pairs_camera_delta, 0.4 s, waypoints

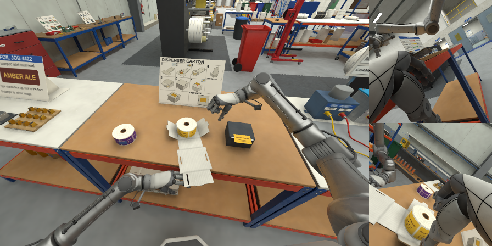R 131 -32 666, -49 67 55, -86 -27 -43, 40, tips 9 -10 133, 23 45 69, 7 47 80, -11 43 71. L -13 300 626, 68 53 51, -72 61 32, 78, tips 9 8 134, 24 -86 135, 6 -86 136, -11 -86 131. Base. Camera 1427, 0 -72 -69

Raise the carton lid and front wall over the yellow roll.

R: position x=+0 y=+0 z=+0 grip=+1 thumb thumb_x=+0 thumb_y=+0 thumb_z=+1 index index_x=+0 index_y=+0 index_z=+0 middle middle_x=+0 middle_y=+0 middle_z=+1 ring ring_x=+0 ring_y=+0 ring_z=-1 | L: position x=+0 y=-12 z=-12 rotation rx=+0.4 ry=+0.0 rz=+0.0 grip=-1 thumb thumb_x=+0 thumb_y=+0 thumb_z=+0 index index_x=+0 index_y=+0 index_z=+0 middle middle_x=+0 middle_y=+0 middle_z=+0 | base forward=+0 left=+0 turn_left=+0.0
